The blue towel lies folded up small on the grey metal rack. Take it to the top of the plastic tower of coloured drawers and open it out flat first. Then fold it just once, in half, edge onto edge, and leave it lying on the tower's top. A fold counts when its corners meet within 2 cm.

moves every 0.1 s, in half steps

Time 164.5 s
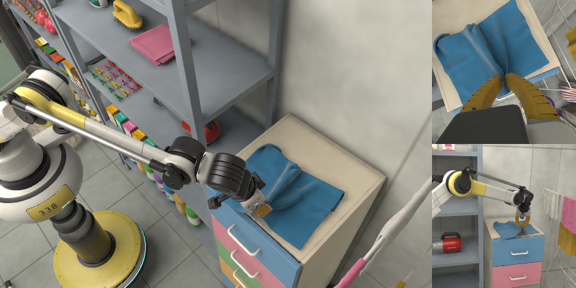C551 R519715361534592519548500412007e397628387

R484500484500504502500
R491500491
hold
hold
hold
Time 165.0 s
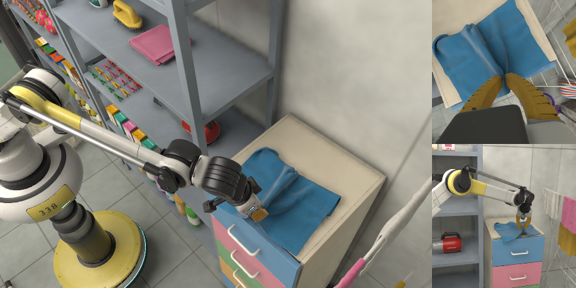C551 R516715359533593518547500412007e395627386

R503502505500496500500
R507506509500490500500
R512510514498486500500
R514512516498484500500
R514514518500482500500
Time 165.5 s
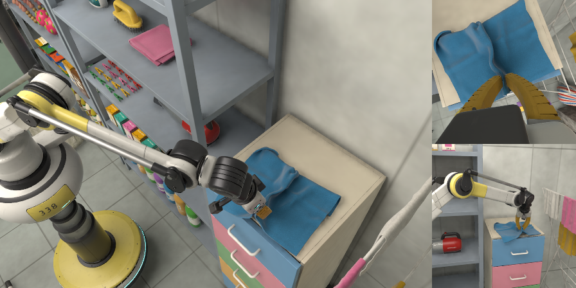C551 R519717362531593521556499417007e398631386

R512516516500482500500
R510518514500482500500
R508520513500484500500
R507518511500488500500
R505514507500492500500
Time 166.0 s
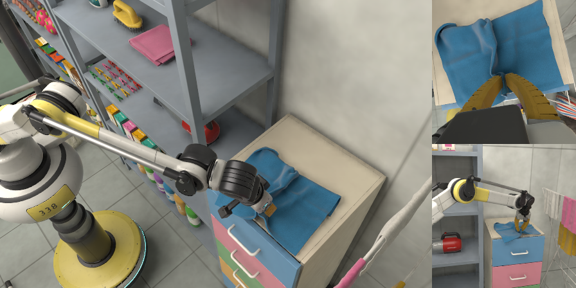C551 R521722365528593525567499426007e402637386

R504506503500496500500
hold
hold
R500502500
R500506500
R500510500
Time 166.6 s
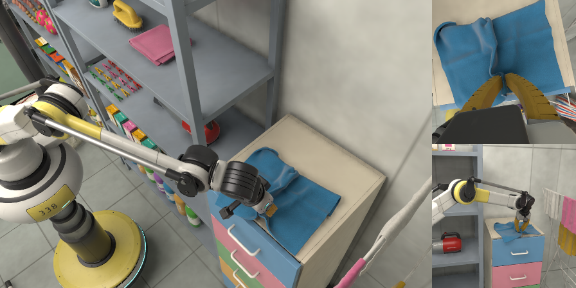C551 R522723365528593525568499427007e402638386

R500512500
R500512500
R500512500
R500512500
R500500500
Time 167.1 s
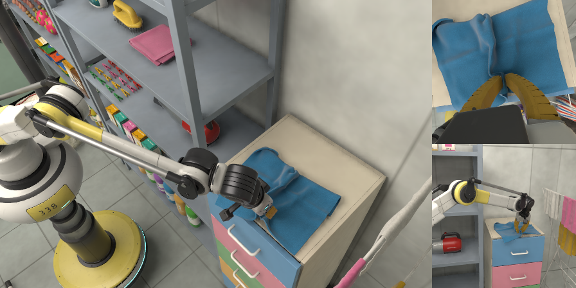C551 R522725365528593525568499427007e403639386

hold
hold
hold
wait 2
R502500500500500500513
hold
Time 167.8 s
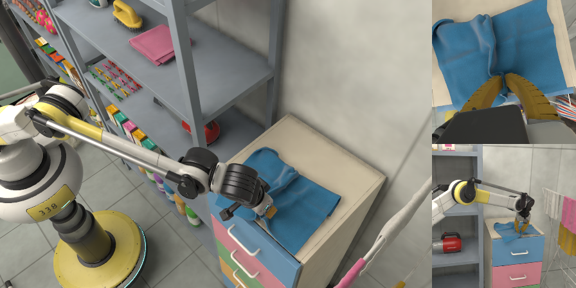C551 R522725365528593525568499427007e403639386

hold
R500502500
hold
hold
R500502500500500500523
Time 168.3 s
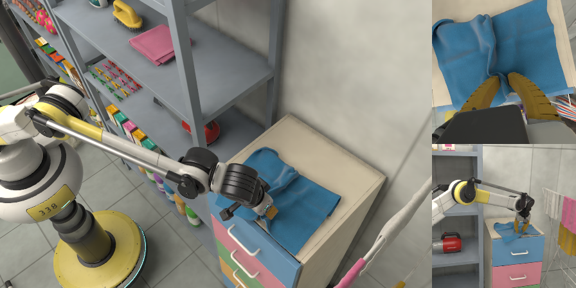C551 R522725365528593525568499427026e403639386

hold
hold
hold
R502504500502500502528
hold
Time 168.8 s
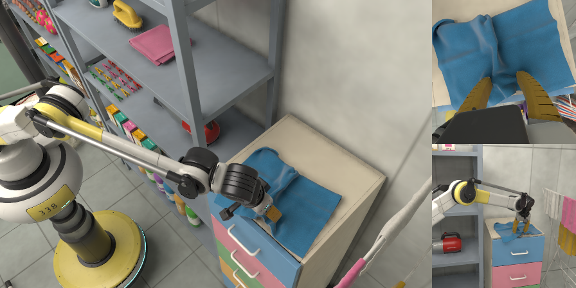C551 R522725365527593525568500427070e403639386

R502504498500500500500
hold
R500504500500500500527
hold
hold
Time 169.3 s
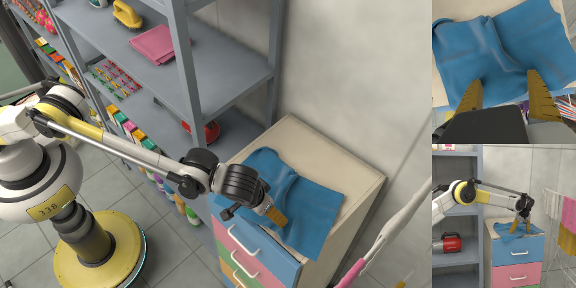C551 R522725365528593525568499427099e403639386

hold
hold
R500502500
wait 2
R500486500
R502472502
R505462505
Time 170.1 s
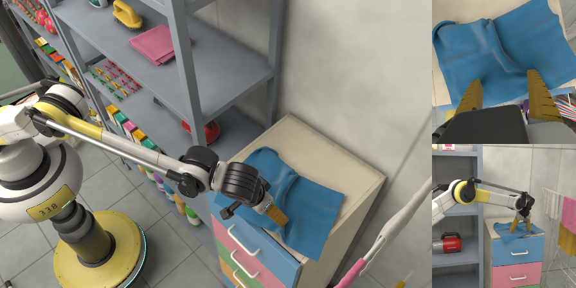C551 R522723365527593525568500427100e402639386

R509458509500498500500
R514460516500496500500
R517460524500496500500
R522464533500496500500
R525468540502494500500
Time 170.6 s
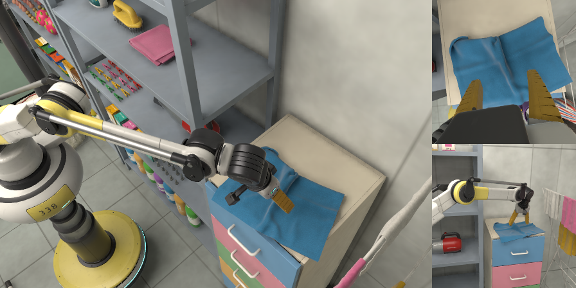C551 R526712371526593526570500429100e404640388

R530474548502494498500
R531480555500496498500
R528486548500496500500
R521492537
R514498518
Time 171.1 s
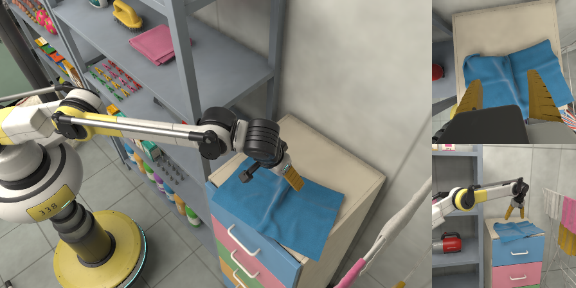C551 R533707383524593527573501432100e409649393

hold
hold
hold
R500500500
hold
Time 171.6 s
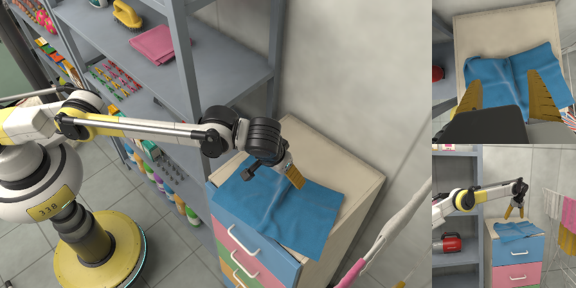C551 R534707383525593527573501432100e410650393

R502502500503500496503
R506506503505500495500
R509510505510500489494
R511514508514500486500
R511518508518500484486
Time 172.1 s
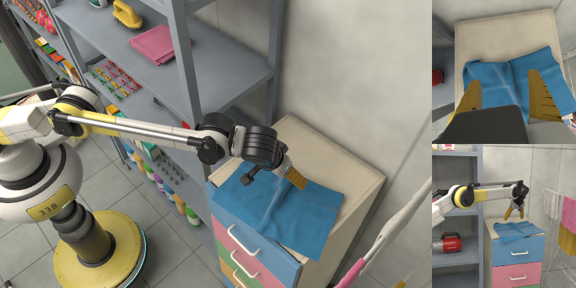C551 R535709385532589533573500432103e408645392

R515520506519500482500
R517522508519500482482
R513522512518500484500
R513526512519500482495
R515530508519500482500
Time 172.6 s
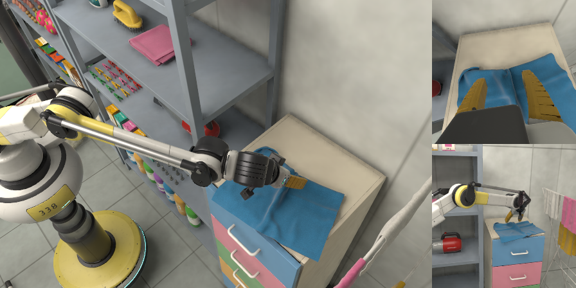C551 R539715387545576547573499432080e406644389

R513530508516500484497
R511524508514500488500
R505514505509500493500
hold
hold
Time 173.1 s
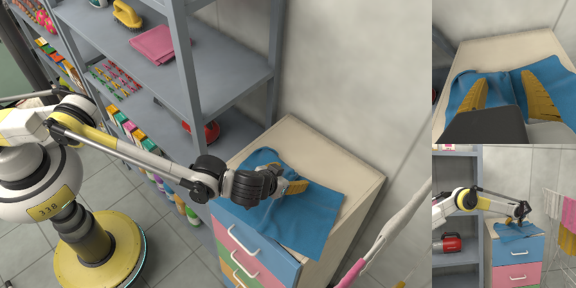C551 R542720389552566554573500431078e407648387

hold
R500502500
R500508500
R500512500
R500512500
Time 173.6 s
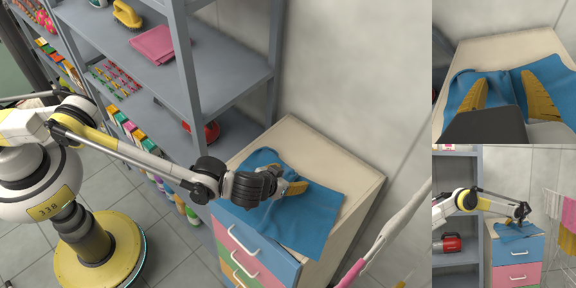C551 R542722389551566554573500431078e407649387

R502512500
R502512500
R500512500
R500512500
R500512500
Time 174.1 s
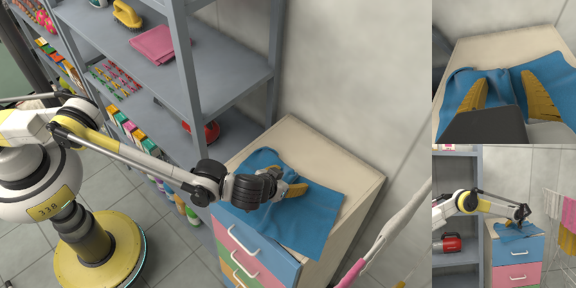C551 R542724389552566554573500431078e408650387

R500498500
hold
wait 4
R500502500500500500511
hold
hold
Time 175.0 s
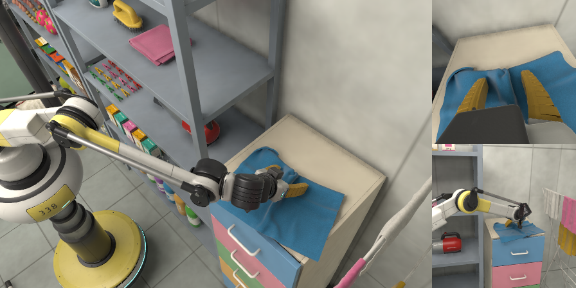C551 R542724389551566554573500431078e408650387

hold
hold
R500504500
R500502500500500500511
R502502500
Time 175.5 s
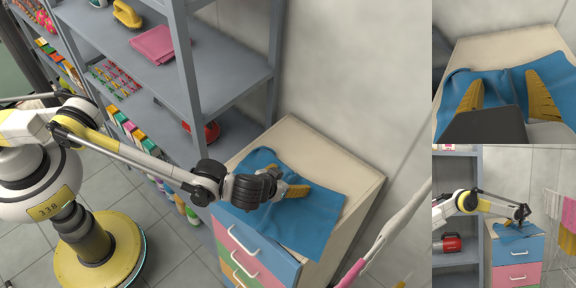C551 R541724389551566554573500431100e408650387

hold
R500502500
R500502500500500500511
hold
R500502500
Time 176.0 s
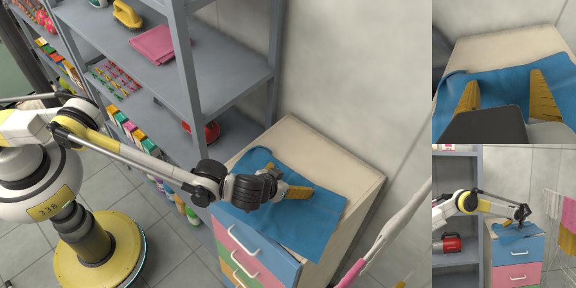C551 R542724389551566554573500432111e408651387

R500502500
hold
hold
R500502500
hold
hold
R500502500
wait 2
R502502502
R503502505
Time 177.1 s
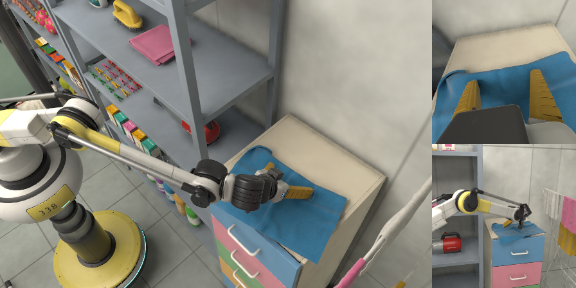C551 R542725389551566554573500432111e408651387

R507502507500502500500
R511504512
R514504516500504500500
R518502519
R519502523500504500500
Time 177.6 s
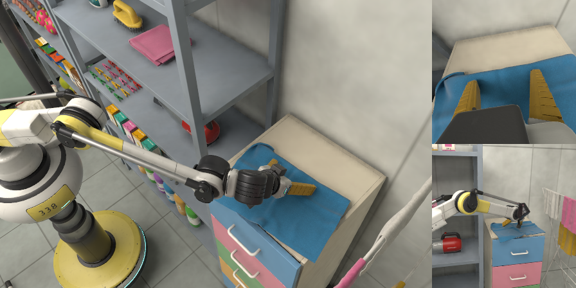C551 R545725392552567553571500430111e409652388

R523504525500506500500
R525504528500508500500
R525502528498506500500
R524502530500506500500
R525504528500506500500
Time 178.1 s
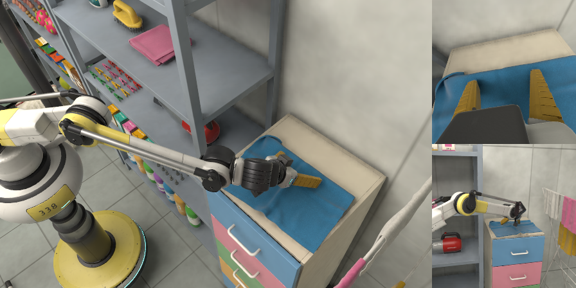C551 R550725398555567550568500426111e411655392

R523504527500508500500
R525502528500508500500
R524502530500508498500
R525504528500508498500
R522504529500508500500
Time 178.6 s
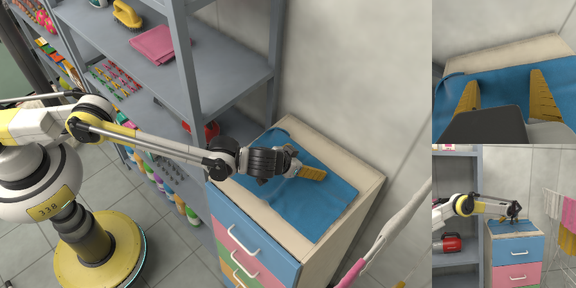C551 R556725405558567546562500422111e412657396

R524504530500508500500
R523504527500508500500
R521502525500506498500
R517504521500506498500
R514504518
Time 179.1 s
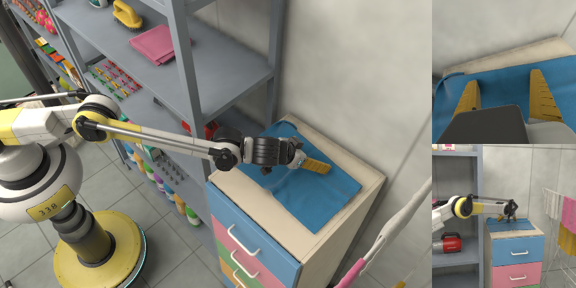C551 R561725411561567543557500418111e414661400

R512502516500504500500
R510504514
R507504509
hold
hold
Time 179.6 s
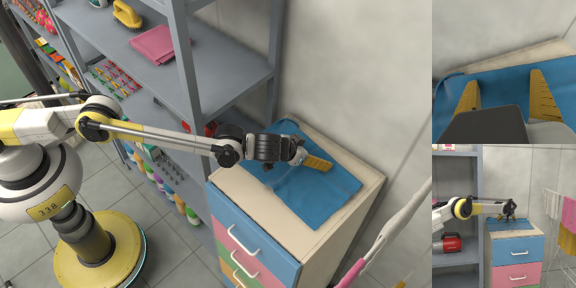C551 R563725413561567542556500417111e415663402

hold
R498492500
R496482497
R491470493
R486462486500500500490
R475460474495498505493
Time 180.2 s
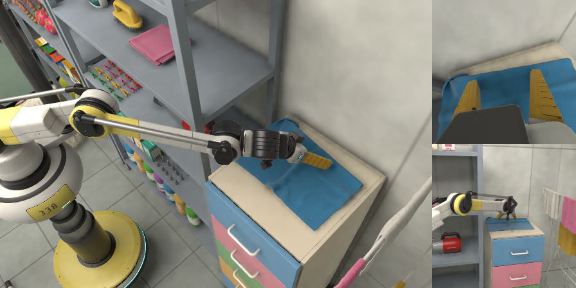C551 R561719411561567542556500417111e413656401

R468462465490496513486
R464466455488496515500
R457468446488494516481
R451472443490494517500
R451474443490494517490
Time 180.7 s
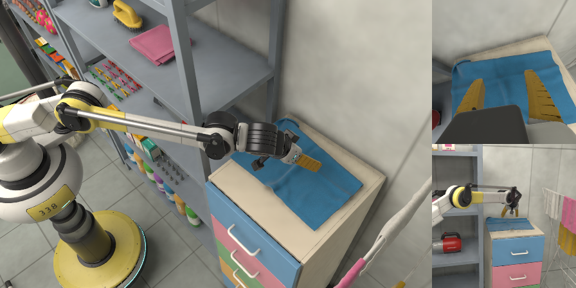C551 R550710399550578537560500420090e409646397

R453476445488494516500
R455478445486494516500
R460484454488496516500
R465488463490498515496
R473492474490498511500
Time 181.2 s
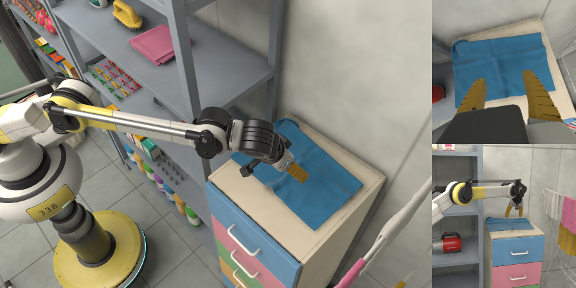C551 R539705386537588530563500422083e406642394

R480494481493498507500
R491498491
hold
R500500500
hold
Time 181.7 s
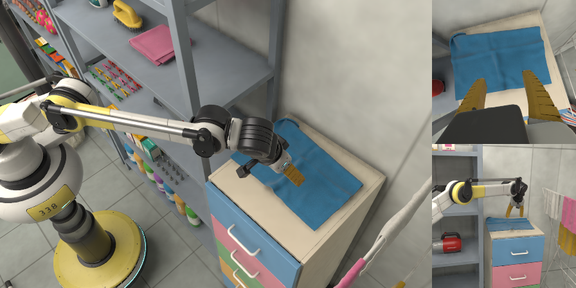C551 R536704384534590528564499423083e406641393

R502502502500500500504
R509508509502500498500
R515514520503500496511
R524524530505498495500
R529534536507498493508
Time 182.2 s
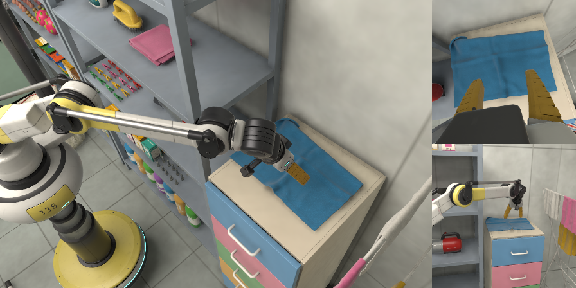C551 R540708388537588531564500423099e408644394

R526542534507500493500
R521544527507500493506
R513546520507500493500
R510548515507500493500
R507542511505500493500
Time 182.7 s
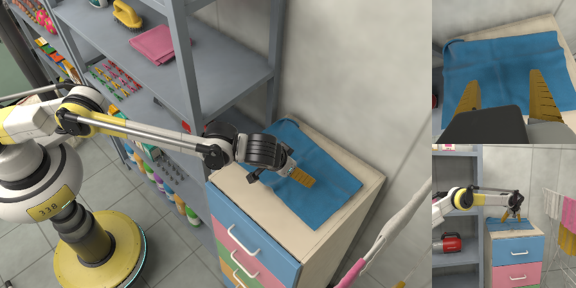C551 R545720395543583536564500423108e410649395

R503532506
R500518502502500498500
R500506502
hold
hold
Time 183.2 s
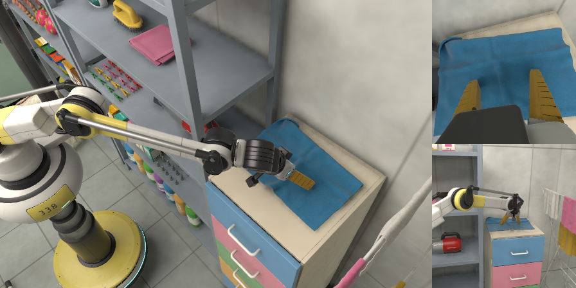C551 R545724395544582537564500423108e410650395

hold
R500504500
R500510500
R500512500
R500512500
R500510500
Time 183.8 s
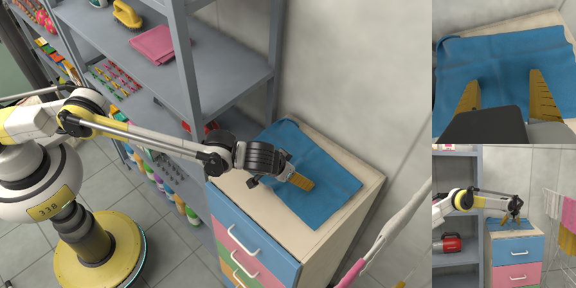C551 R545725395544582537564500423108e410651395

R500510502
R500500500
hold
R502502500
hold
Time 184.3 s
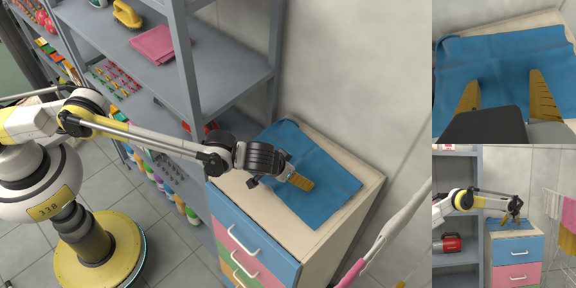C551 R545726395544582537564500423109e410651395

hold
hold
hold
R498502498
R497502495
R493502493
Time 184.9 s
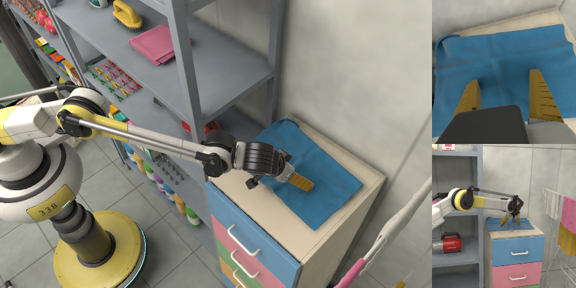C551 R544726395544582537564500423109e410650395

R491502489
R488502486
R486504482
R483502479
R481502477
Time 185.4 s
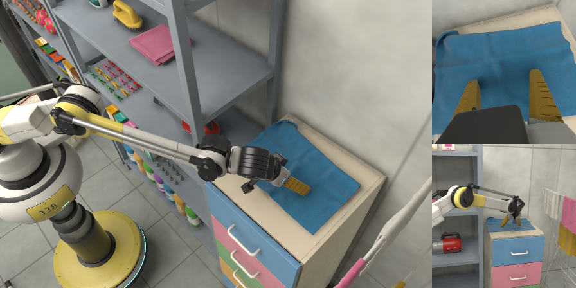C551 R541726392544582537564500423109e408646394

R481504477
R481502479
R481502477
R481504477
R481502477
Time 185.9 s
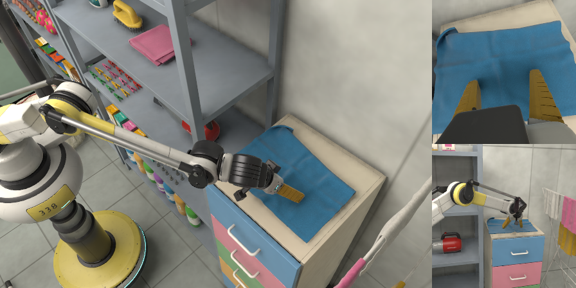C551 R536726386544582537564500423109e406642391

R481502477
R481504477
R479502477
R479502477
R481504479
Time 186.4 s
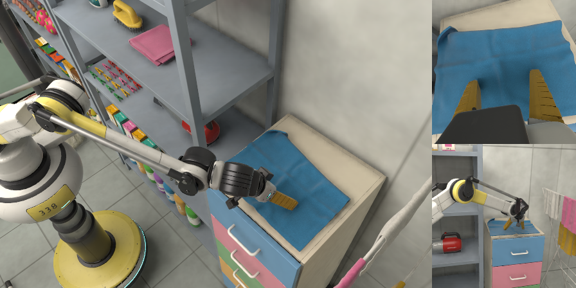C551 R530726380544582537564500423109e403638389

R483502479
R486502482
R490504485
R490504486
R491502491
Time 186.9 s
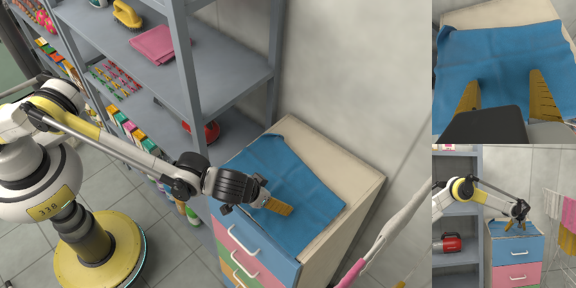C551 R526726376544582537564500423109e401635387

R495502493
hold
hold
hold
R499504496
R497504494498500502500
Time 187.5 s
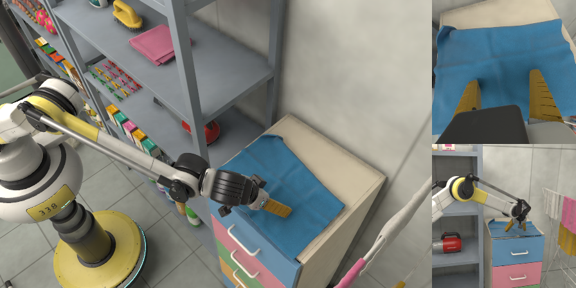C551 R526726375544582537564500423109e401635387

R495502491497500504500
R493502491497500504500
R492504487495500505500
R488504484495502507500
R488504482495502507500
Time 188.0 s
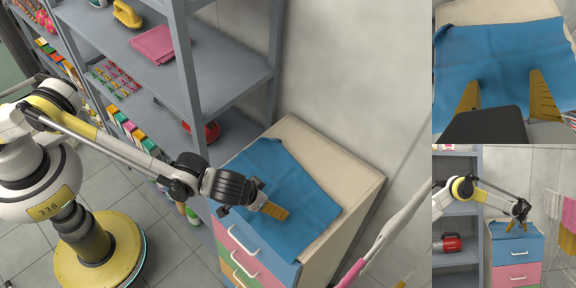C551 R523726372540585534564500423109e400635386

R488502482495502507500
R486502482493500507500
R486504482493500507500
R486504482495502507500
R488502482495502507500
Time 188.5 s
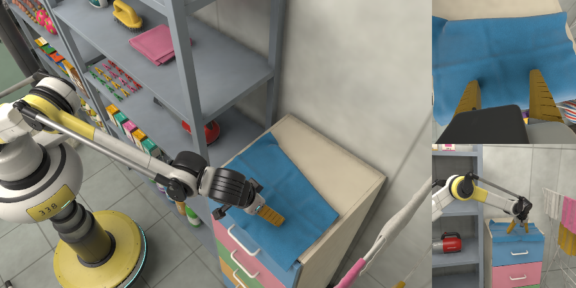C551 R520726368535589529563500422109e400634386

R490502483495500507500
R490504486495500505500
R493504489495502503500
R495502491497502504500
R497502495
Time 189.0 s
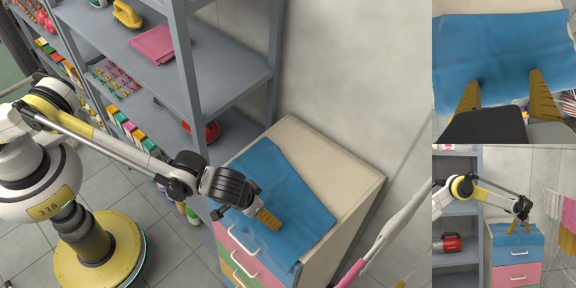C551 R518726365532591526563500422109e399633386

hold
R500502498
hold
hold
R502502502
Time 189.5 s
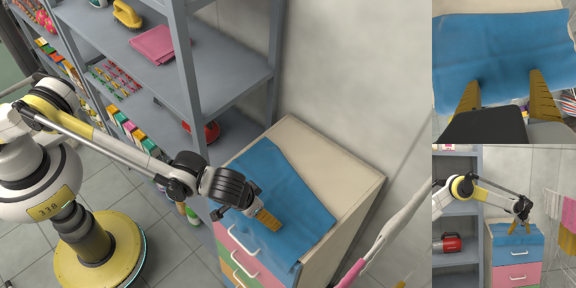C551 R517726365532591526563500422109e399633386

R506504503500502500500
R511504506500506498500
R515502510500508498500
R518504513500510498500
R522504515502512498500
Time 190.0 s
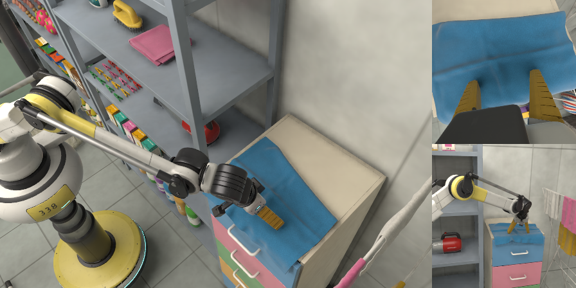C551 R520726367534591524557500418109e400633387

R526502516503514496500
R528504516503516494500
R528504518503518494500
R528504516503520494500
R527504512503520496500
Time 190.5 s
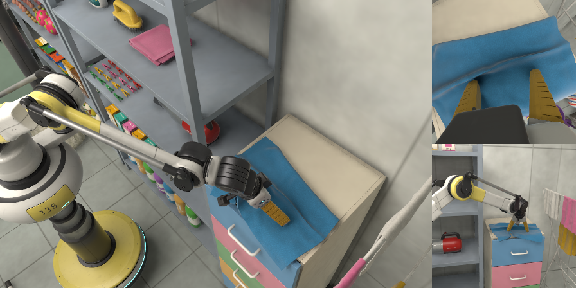C551 R527726371541589520544500410109e401634390

R525504509501520496500
R525504509501518496500
R523504507501518496500
R522504505501520496500
R522504503501520496500
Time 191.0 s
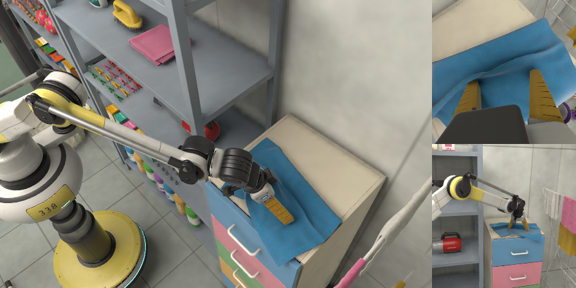C551 R532726372546588513527500404109e402635392

R522504503501520496500
R522504501501520496500
R520504501501520496500
R520504499501520496500
R520504499499520496500
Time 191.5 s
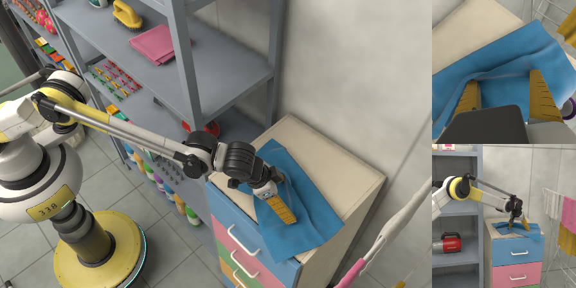C551 R537726372550586505510500400109e404636394

R520504499499520496500
R520504499501520496500
R521504497501520496500
R521504495499520496500
R521504497499520496500
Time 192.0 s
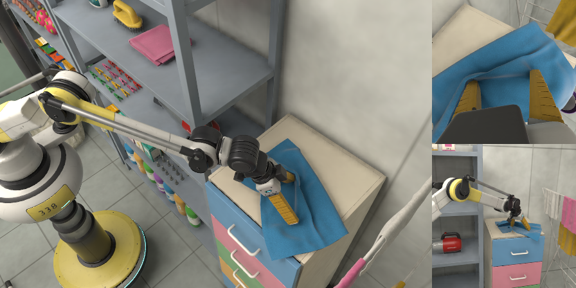C551 R541726371553585496494500400109e405638397

R521504497499520496500
R521504495499520496500
R519504493499520496500
R519504493499520496500
R519504493499520496500
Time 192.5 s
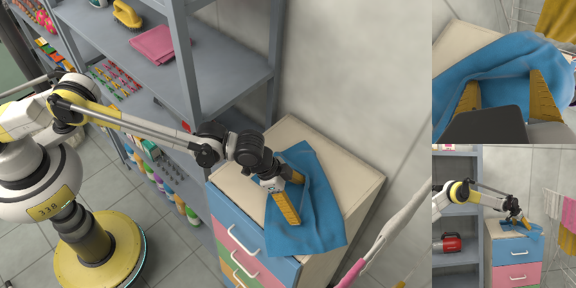C551 R546726370554583486474500403109e407641399

R519504493499520496500
R519504493498518498500
R517504492498516498500
R515504492499514496500
R511504493499512496500
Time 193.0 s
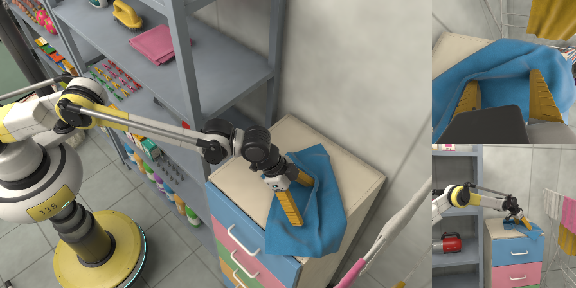C551 R550726368553582477460500408109e410646400

R511504493498510498500
R509504495498508500500
R506504497
R504504499500502498500
hold
